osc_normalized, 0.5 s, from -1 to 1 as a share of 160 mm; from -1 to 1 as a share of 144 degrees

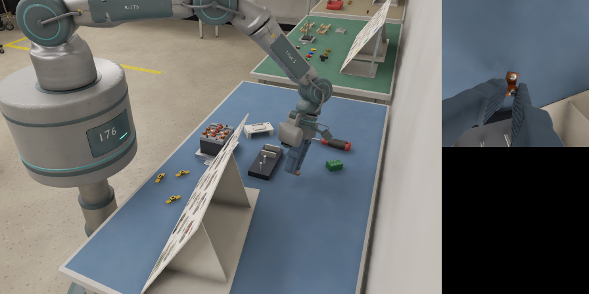R 595 292 53, -3 -39 -92, -11 -91 39, 12. Base. Camera 884 -535 732, -45 69 -57, 84 54 -2

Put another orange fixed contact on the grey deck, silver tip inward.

[-0.761, 0.089, 0.309, -0.009, 0.000, 0.036, 0.82, 0.000, 0.000, 0.000]
